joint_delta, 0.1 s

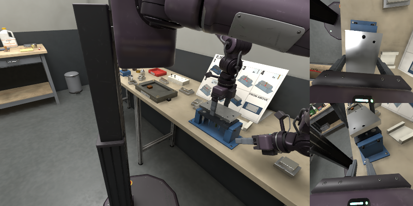R joints 78 41 -131 73 -27 58 -143, 409 -167 66, -39 72 -57, 92 28 -28, 26. L joints 85 9 -109 97 -70 -8 115, 384 -15 121, 0 0 -100, 89 46 0, 90. Torso joints 916. Base. Camera -7 -592 510, 13 86 -49, 99 -15 1

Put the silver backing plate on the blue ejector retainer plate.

R500501500501500499500500 L500500500501501499501490 B500500500
